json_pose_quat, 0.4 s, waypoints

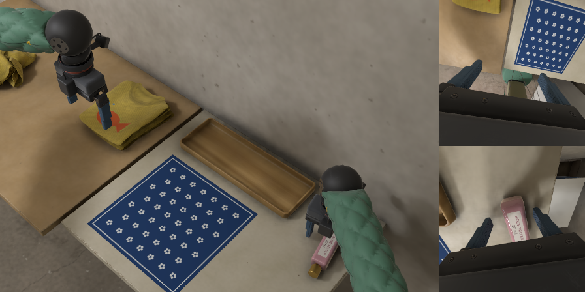R 833 -269 25, 0 0 -100, 19 -98 0, 80. L 594 242 292, 0 0 -100, 0 -100 0, 110. Camera 148 -572 1156, 48 46 -75, 68 -74 -1
{"right": {"position": [0.833, -0.269, 0.025], "rotation": [0.001, -0.995, -0.097, 0.000], "gripper": 0.080}, "left": {"position": [0.594, 0.242, 0.292], "rotation": [0.000, -1.000, 0.000, 0.001], "gripper": 0.110}}

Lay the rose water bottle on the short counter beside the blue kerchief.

{"right": {"position": [0.832, -0.269, 0.026]}, "left": {"position": [0.595, 0.241, 0.292]}}
